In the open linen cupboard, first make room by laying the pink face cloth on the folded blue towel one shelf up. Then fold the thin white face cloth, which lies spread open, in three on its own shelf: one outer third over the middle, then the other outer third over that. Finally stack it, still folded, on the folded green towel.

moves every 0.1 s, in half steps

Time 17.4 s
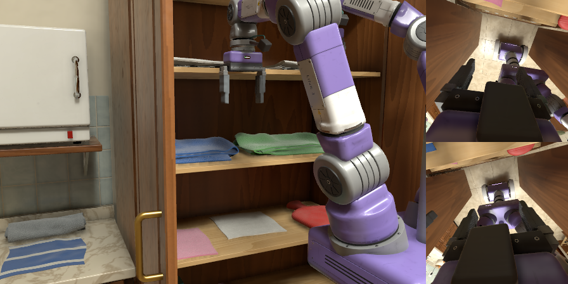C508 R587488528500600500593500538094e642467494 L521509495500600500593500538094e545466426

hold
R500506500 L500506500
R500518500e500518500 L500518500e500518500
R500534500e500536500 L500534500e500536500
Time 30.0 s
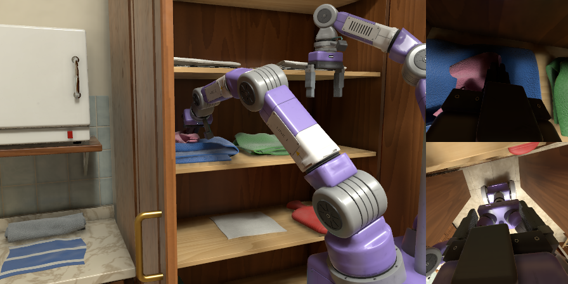C508 R587505528500600500593500538094e642485494 L482539580474558577595500532008e531499468

L506508502497500498500
L502504501498500499540
hold
L498500499498500499530
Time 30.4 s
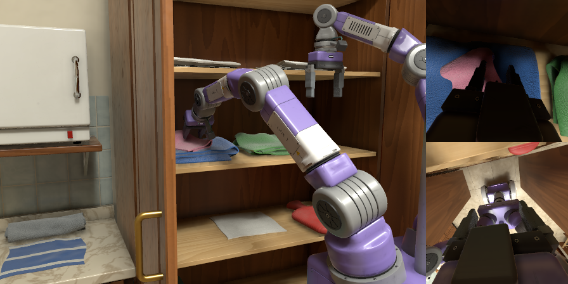C508 R587505528500600500593500538094e642485494 L483540580474559576595500532051e531499469

hold
L500498496
L508484479505500503500
L516466463511500505500
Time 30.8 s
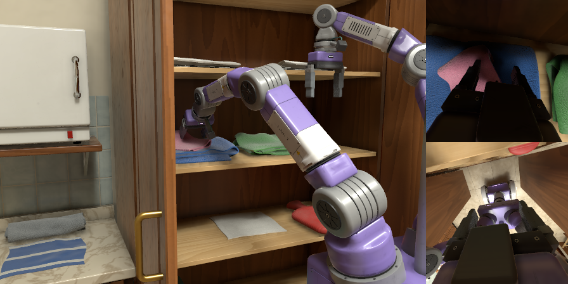C508 R587506528500600500593500538094e642485494 L483539578474559577595500532070e532497466

L520456453516500505500
L519458455514500504500
L512476474508500503500
L504492493
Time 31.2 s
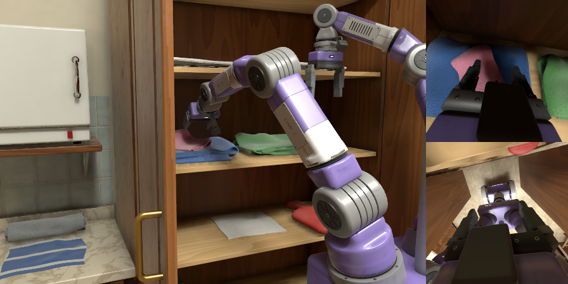C508 R587505528500600500593500538094e642485494 L487530569472550582595500533070e535491454

hold
hold
R499512509508488503493 L514500466496508507496
R498526522517474506486 L530500434491516514492
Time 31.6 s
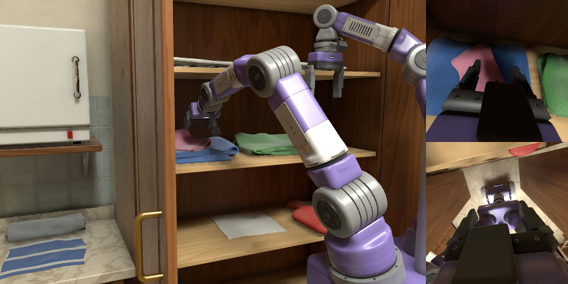C508 R587507529499600502591500541094e643484494 L488531567473551582595502530070e535490451

R498530522519470507500 L536498421489518517500
R498530522519470507485 L537500424489520517488
R496530526520470506500 L534502427488520516500
R496528526522472507493 L534502427488520516496
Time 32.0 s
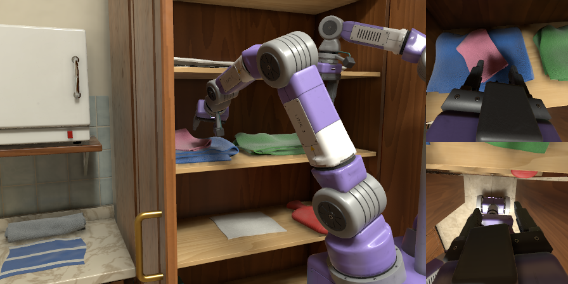C508 R586513534493599514581497559074e651483491 L495531552477553582597515518058e539485435

R497530524521472508500 L536502428489520517500
R498534522519470507494 L537504431489520517496
R497538524519470507500 L536510443488520516500
R497540524519470507493 L537516453489520514496
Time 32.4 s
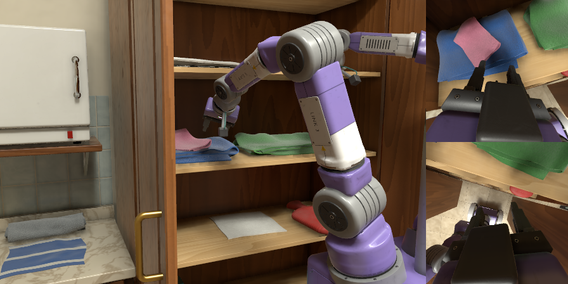C508 R585521540482594528564490576061e660482487 L504532535483558580595530499050e547483422

R499544521516470505500 L540524464485520512500
R500548519511468505493 L543528473480522509496
R499552521511466505500 L544534483479524508500
R500556522511466505494 L545540493479524508495
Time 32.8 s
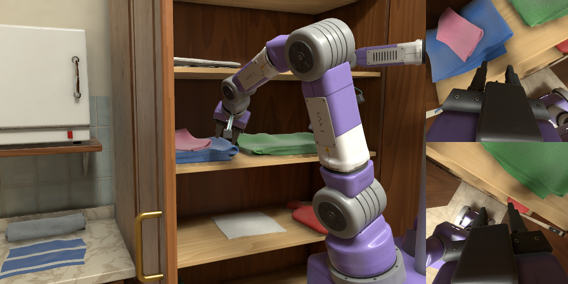C508 R585532545471590532544483588047e665482485 L513538528491567574591536479042e549483418

R503560518510466504500 L548544499478524505500
R501562517510466504493 L547548504478524505496
R499564516510466504500 L543550506479524508500
R499568513511466505494 L540554504480524509495
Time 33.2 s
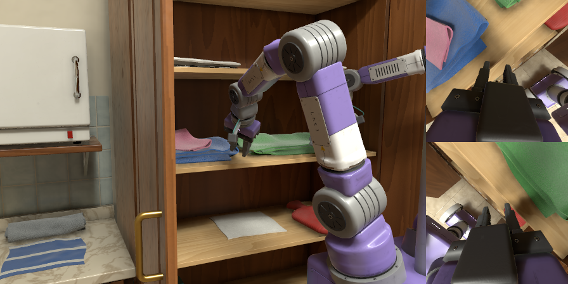C508 R585546549460587529520477595034e667483486 L523548528499578563583536456033e546483423

R497570512512466503500 L537558505486524508500
R495572508515468502494 L531562508492522509494
R491574506518470502500 L525568509500520512500
R489576507519472503494 L521570511509518513493
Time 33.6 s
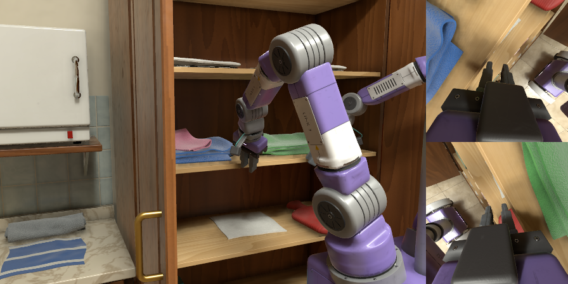C508 R584562551451583528497466594022e666484491 L530562530503582557571538441022e543484430

R487578506522472502500 L518576513513518513500
R485580502522470502494 L515580514513518513495
R483580501522470502500 L513582513513518513500
R485580502522472502497 L511582512513518513497
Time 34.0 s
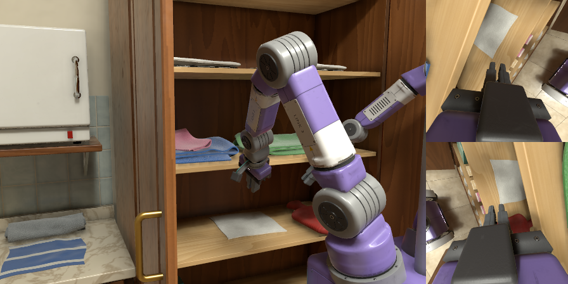C508 R580580552443577529477451584009e662488501 L534580533504577564557551436010e537487438

R482578505521472501500 L508580514513516513500
R480576513521474501495 L505574522514516511495
R478570524519480503500 L502570534512516510500
R476566534516488501500 L493566545510514511500
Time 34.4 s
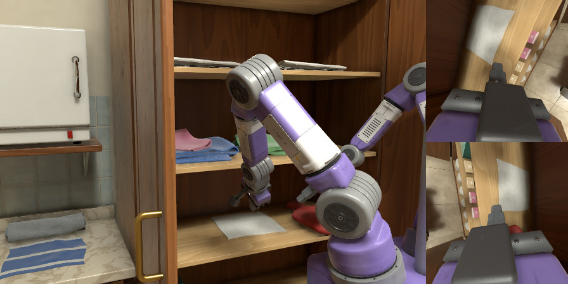C508 R576597555436571529463438570000e655497516 L535597538506570571544562435000e522498450

R474560545513500499500 L485560554506510509500
R470554554510510499500 L478554562505508508500
R469550563508514498500 L470550569505506508500
R469548571508516498500e440546531 L466548576503506507500
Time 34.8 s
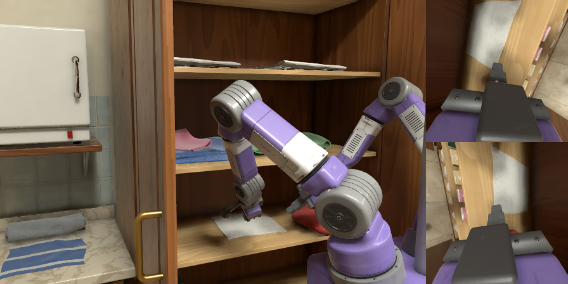C508 R569610566439569538465433566000e641506525 L531610552506568573535567435000e514512464

R467544574507516500500e442550527 L467546578503506507500
R467544574507514500500e439552521 L466546580505506508500
R467544571510514499500e440554516 L466544580505506508500
R470540566508514498500 L468540572503506507500
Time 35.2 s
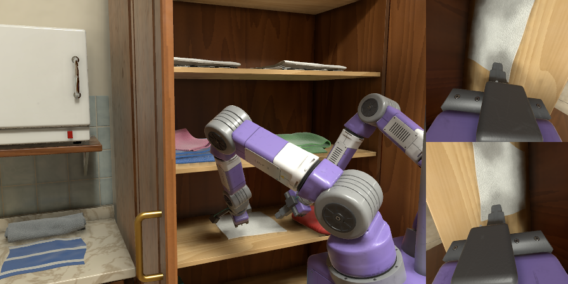C508 R562620583443567548471429565000e629518531 L523620570507566575528571435000e511527475

R480524542 L481524545
R494506513502504501500 L493506515502500501500
hold
L499498497
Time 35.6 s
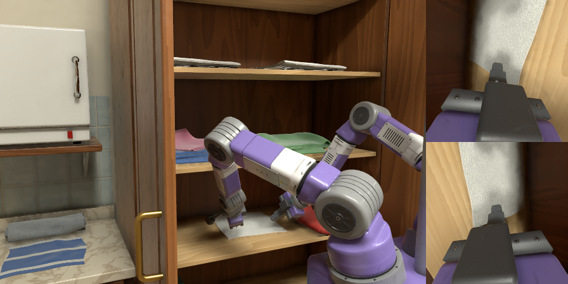C508 R560623588445566552474428564000e625522532 L521623576507565576526572436000e511532478

R498504503 L499504502
R496520517498500499500 L497520512497500501500
R496534526497500498500 L496534521496500500500
R495534518 L496534517
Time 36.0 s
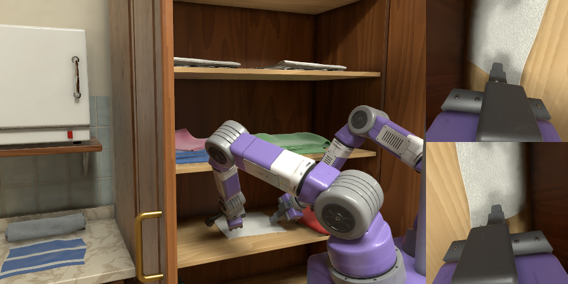C508 R559627591446567551473429565000e624527534 L520627578507566574526571434000e511536481

R499524502 L500524500
R509510475 L510510473
R518506452 L519508448
R522506438 L523506434e484480469
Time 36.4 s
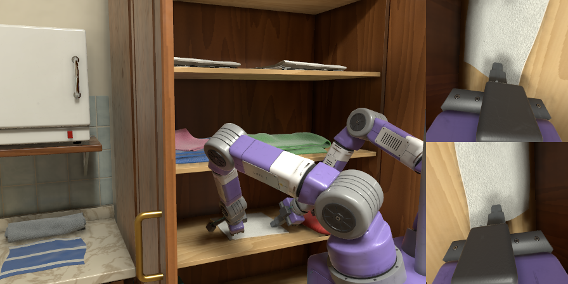C508 R561630587446567551474429565000e623527533 L522630574507566575526571435000e510536480

R526504433 L526506426e484480466
R527504432 L529506424
R527506432 L529506424
R525504431 L528506426
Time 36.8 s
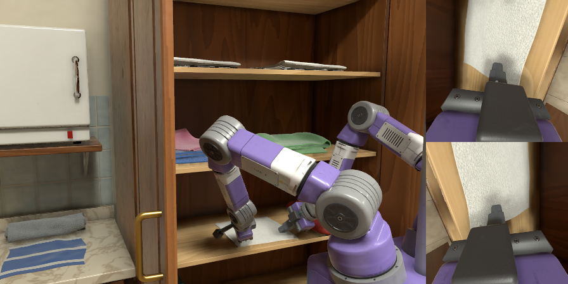C508 R566630573446566551474428565000e623521530 L528630558506566575526571435000e508531473

R526504433 L526506429
R520504449 L520506442
R514502466498500499510 L514504459498500499510
R508488479500500500507 L508490477500500500507
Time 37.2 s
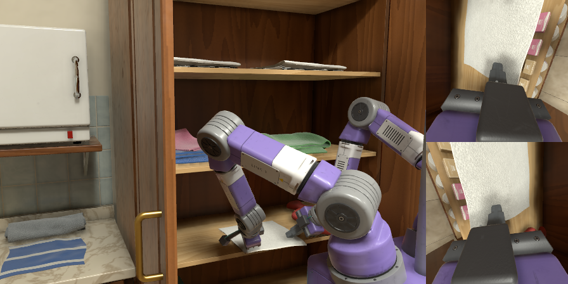C508 R570630562446567551474429565000e622518528 L532630546506566575526572435000e506528468

R506470483505500503536 L507472481504500500536
R516466460515500507500e501486491 L516466460516500505500
R525476438522500509540e483506496 L526476436524500511540e476512466
R523504441529500511540e458550511 L524504440529500514540e465558478
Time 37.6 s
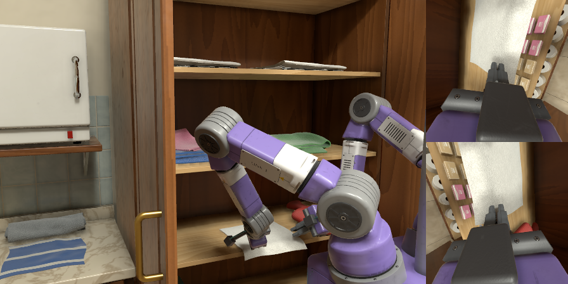C508 R573624555444561556476423559008e621516526 L535624539505560580524577441004e504526463

R517532459533500511540e442594525 L517530459530500512540
R506548487530500512540 L506546487529500511540
R494548513524500511535 L496548514525500509540
R485532538516500508500 L485534538517500506534
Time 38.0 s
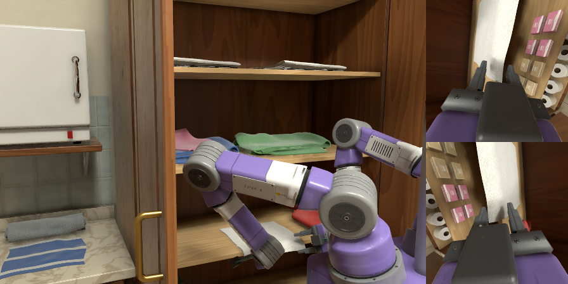C508 R575632549439540568484409539052e611537531 L537632534500539592516591461045e498548463

R478514553510500504521 L478514553508500503529
R482504548 L482500548503500502500
R488496530502500501481 L488496530502500501513
R499488502 L499490502
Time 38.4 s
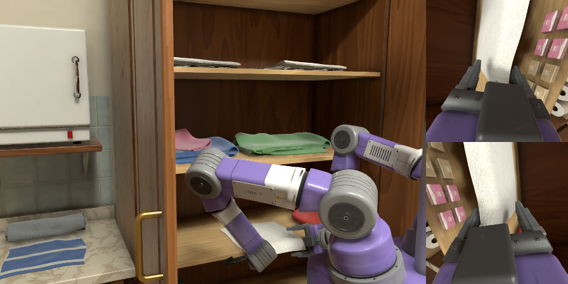C508 R571634559438536570486407535076e611539532 L533634543499535594514593465068e499551467

R508484479500500500472 L508486479500500500480
R509484475 L509484475
R506486483500500500486 L506484483500500500487e495490485
R505490489 L505490489
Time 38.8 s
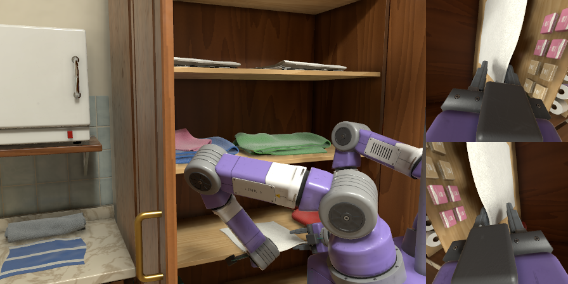C508 R573630555438536570486407535035e611537531 L535630539499535594514593465034e498548464

R504494490500500500484 L504496493500500500484
R502500494 L502500494
R503506495500500500487 L502506494500500500486
R503508495 L503508495
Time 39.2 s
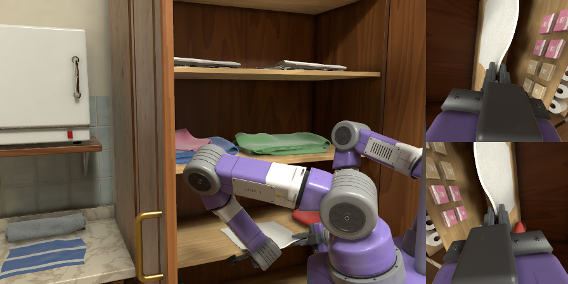C508 R573630553438536570486407535007e610537531 L535630538499535594514593465007e498548464

R503506495 L503506495
R502504497
R502500497 L500500496
L502498497
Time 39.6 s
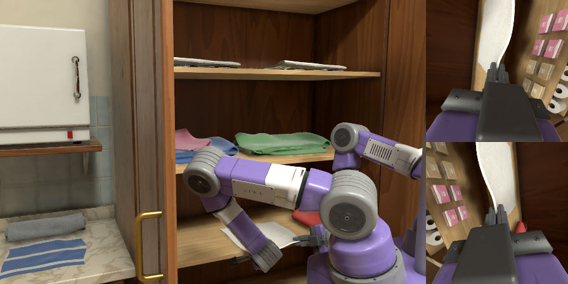C508 R574631552438536570486407535007e610538531 L536631537499535594514593465007e498549463

R499496497 L501498498
L500498500
hold
hold
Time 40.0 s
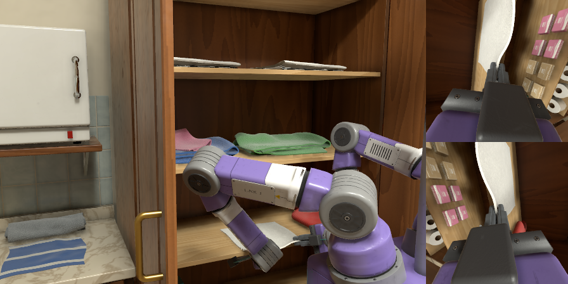C508 R574631552438536570486407535007e610537531 L536631536499535594514593465007e498549463

R500468504487500494500 L499468502487500494500
R500436504474500488500 L498434503474500488500
R502420501470500488500 L501420503470500488500
R501422498468500487500 L502422501468500487500
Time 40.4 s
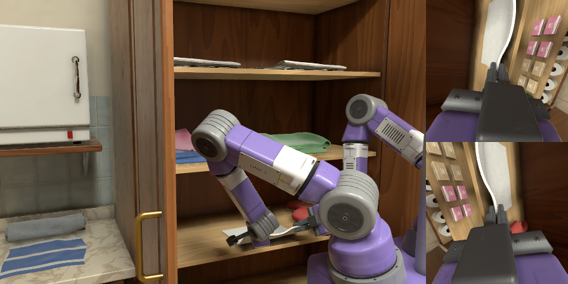C508 R574617553441552562479417551007e619516525 L536617537502552586521583449007e503527461

R499420497470500488500 L501418498471500489500
R503414492476500489500 L503414492475500491500
R506410487479500492500 L506410487479500492500
R507410485481500493500 L507408485484500492500
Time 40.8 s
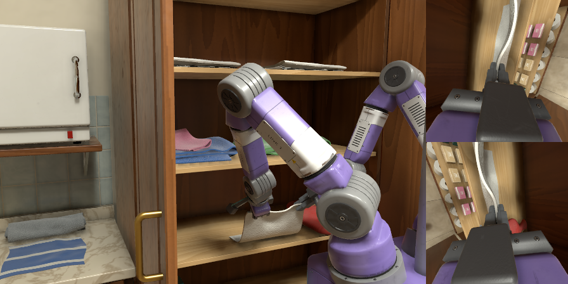C508 R575597551446567551474429565007e636494509 L537597535506566575527571435006e519501450

R507410485484500492500 L507408485484502492500
R508412484484500492500 L506412487484502492500
R505428484485500493500 L504430486486500496500
R502452485489500495500 L503452488488500497500
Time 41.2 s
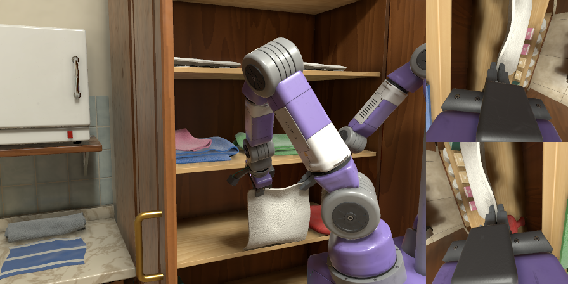C508 R576580547449574543470438572007e647483491 L538580531509573567529563428006e531490435

R502500494 L502498494
R498544503500500500500 L500544500501500498500
R497568512504500500500 L500566512506502502500
R490570527513500506500 L491570530513502506500e463532566
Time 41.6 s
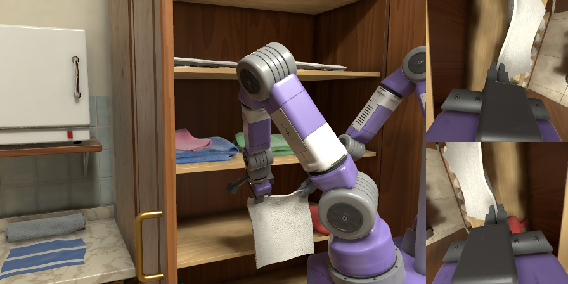C508 R576590548449574545470436571007e645485496 L538589533510572568529564429006e529491439

R480566542518500509500 L481568545519500507500e450548575
R473560561522500509500 L471564560522498509500e445562576
R468556572526500512500 L469556571526498512500e446572574
R469550575522500509500 L470550573522500509500e454574565
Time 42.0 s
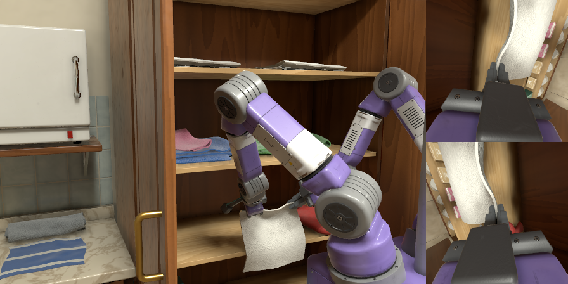C508 R570603562444561556476423560007e635498515 L532603547505560580524577441006e517505456

R470542573517500506500e456562550 L470544573516500508500e464570557
R471536572511500505500e464554541 L468536572511500505500
R473534573507500504500 L468532572508500503500
R473532573506500502500 L471532572
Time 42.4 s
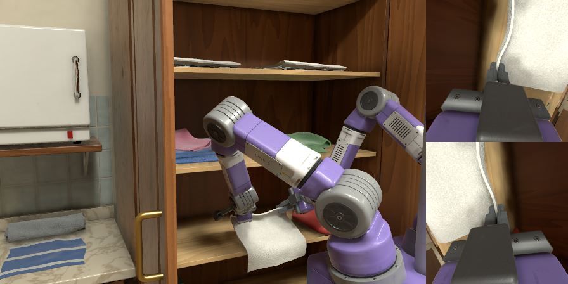C508 R563611578442555560479418554007e627511525 L525611563504554584521582446006e511519468

R471532572506500502500 L471530572503498502500
R471530572506500502500 L469530571506498502500
R473528568 L472528567506500502500
R483516541502500501500 L481516540
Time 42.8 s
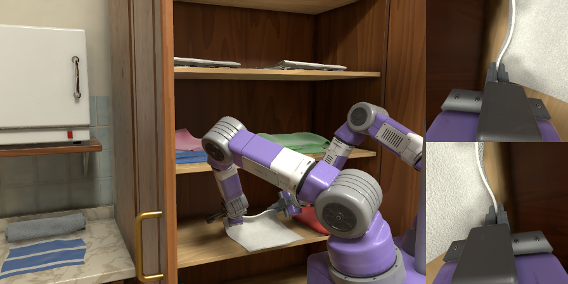C508 R557618593442553562479417551007e623523531 L519618578503551586520584449006e509532476

hold
R500496500 L498496499
L498498499
hold
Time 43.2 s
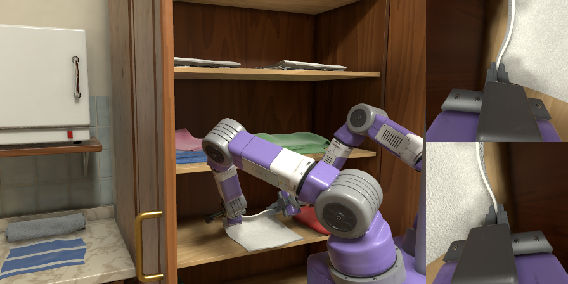C508 R557618594441552562480416551007e623524532 L519618578503551586521584449006e509533477

hold
hold
R507502481498500499500 L507502481497500498500
R515506465493500496500 L515506462492500497500
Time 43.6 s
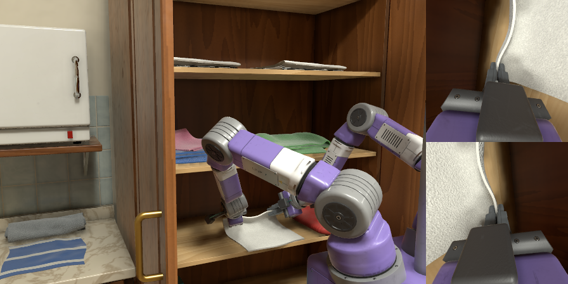C508 R558618591442553561479417552007e623523531 L520618575503553585521583448006e509532476

R517506459490500496500 L517506454492500497500e499478483
R516508460490500496500 L520508458490500496500e500482486
R511516471490500496500 L514518471489500495500
R506522487489500495497 L506522487489500495500
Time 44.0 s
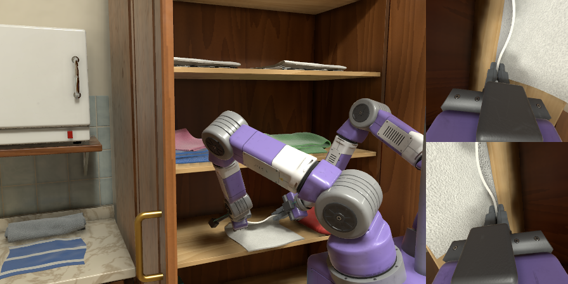C508 R561621584444560557477422558007e624520530 L523621567505559581524578442006e509528474

R502526501487500494500 L501526498487500494500
R497522508489500495506 L497522508489500495507
R496512510492500497500 L495510511492500497500
R496498510498500499516 L496498510497500501517
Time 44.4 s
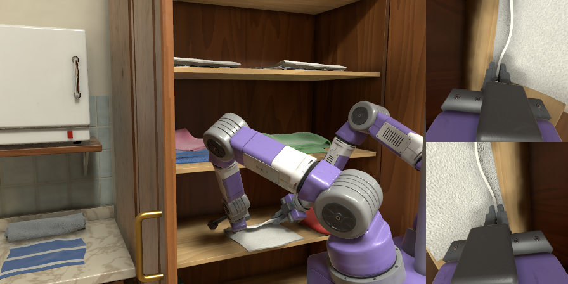C508 R561625585445565553475427563007e624522531 L523624569506564576526573437019e510530476

R496492510500500500500 L497492508500500500500
R496492507500500500520 L496492507500500500504
L497496505
R501498503 L498498503
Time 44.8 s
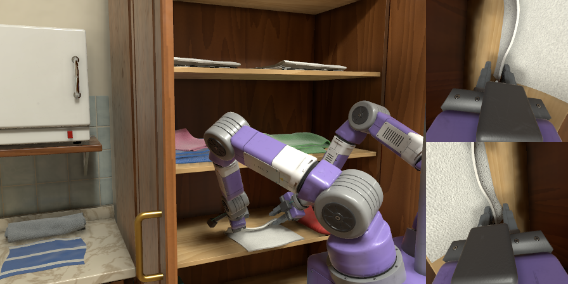C508 R560623586445565553474427563027e624522531 L522623570506564576525573437027e511529477

R510498504 L490498496
R519498507 L480498490
R536498514 L466498483
R550498518 L452498479
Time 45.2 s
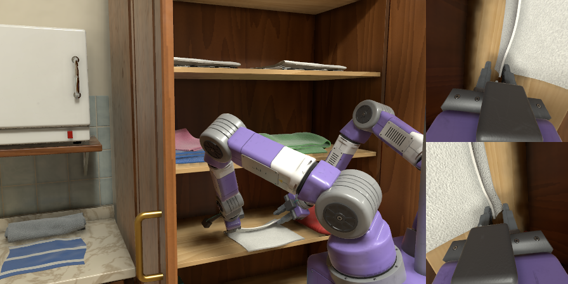C508 R566623589446565553474427563027e628521532 L516623568506564576525573437027e508530473

R553498517 L451496476
R548494507500498500491 L460494470503500499490
R537488479502500501500e534482498 L488488459504500500500
R523482453505500503484 L518484450503500502483
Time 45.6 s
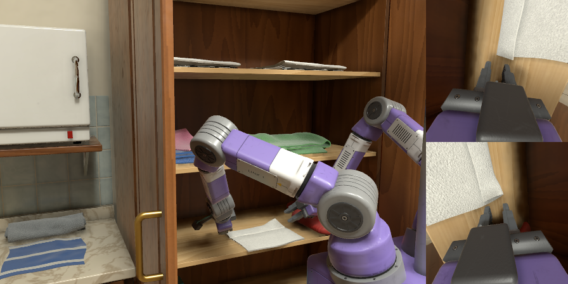C508 R575621588445564553475426563027e637519534 L510621561506563577525574438027e503531464

R506486442 L538486455
R493494444500500500481 L544494464500500500491
R482502446497500498500 L551502476498500499500
R473508445495500497494 L558506480497500498495e517484518
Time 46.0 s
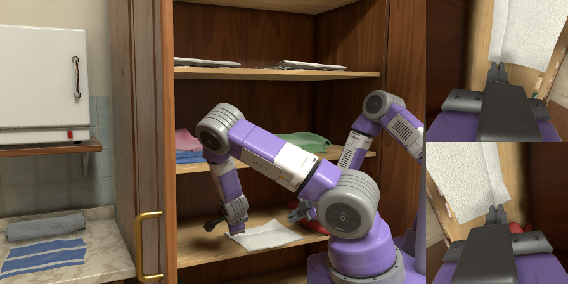C508 R573620574445564553475426562000e634514530 L521620552506563577525574438000e506523463

R469510447495500497500 L558508483495500497500
R472508451497500498500 L553508484494500498500
R483504470 L534506491
R495502490
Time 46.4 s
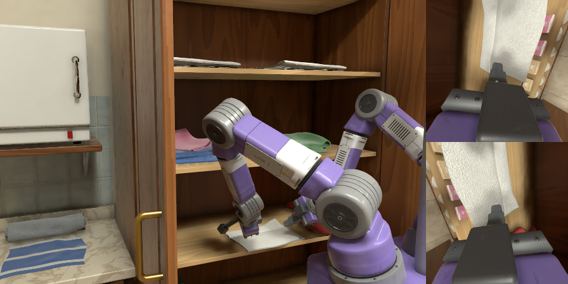C508 R569621566446566552474428564000e627513526 L531621549506565576526572436000e510520468

hold
hold
R504522517497500501500 L507522511498500499500
R507542530496500500500 L512542519497500498500
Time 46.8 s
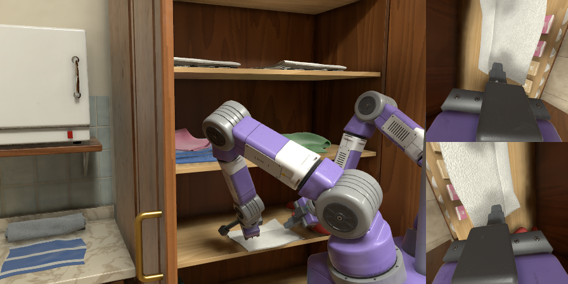C508 R569624568446566551474429565000e627515528 L532624551507566575526571435000e510522469

R506544525 L508544517
R502532508 L504532505
R507516488 L506518490
R516506475 L510508480
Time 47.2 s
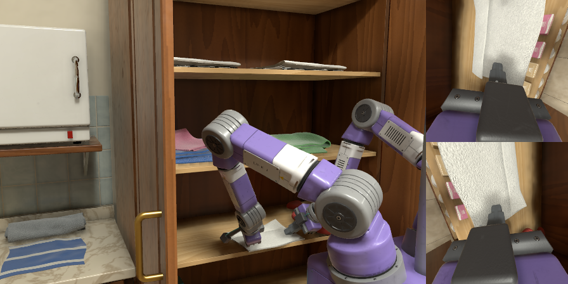C508 R570630569446567551474429565000e626520531 L533630552506566575526571435000e510528474

R521506463 L515508472
R521504459498500499510 L518506469498500499510
R515498472498500499506 L512500474498500499506
R508488484502500501521 L506492483500500500521
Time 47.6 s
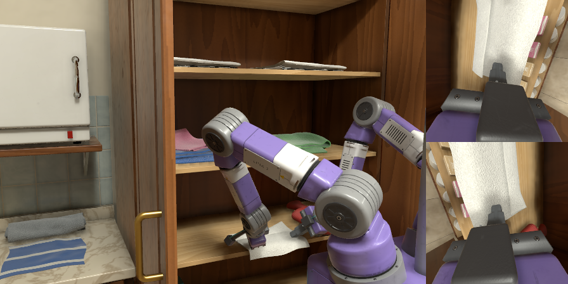C508 R574629562445566551474429565000e627519530 L536629546506566575526572435001e509526472

R509474478508500503500 L511476476508500503500e496488481
R515464462516500505540 L517466459515500507540e488490471
R521476445524500511540e487510501 L521476445522500509540e480514475
R524500440529500511540e469552518 L526500441529502511540
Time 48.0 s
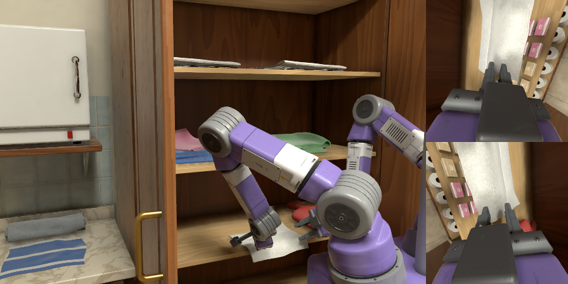C508 R578624552442556560478419554042e626517529 L540624537503555583522581446022e507526468

R517532461530502512540 L517532461530502512540
R505552489530500512529 L505552489530500512540
R494548517522500509500 L495546516523500508536
R485530538515500507500 L485528538514500504500
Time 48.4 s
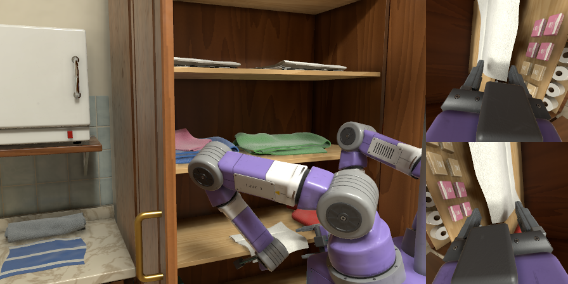C508 R578633552439539569485409538078e617538535 L540633536500538592516591462064e501547470

R480514551 L478514553508500503500
R477506554503500502491 L477506554505500503497
R487498532 L488498530
R500492500502500501479 L499490502500500500479
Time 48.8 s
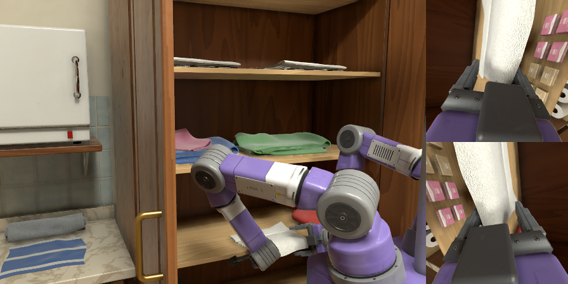C508 R575634560438536570486407535078e617540535 L537634545499535594514593465068e502549473

R506484483 L506484483
R509484478500500500474 L509484478500500500484
R507486481 L507486481
R504488486500500500486 L504488486500498500486
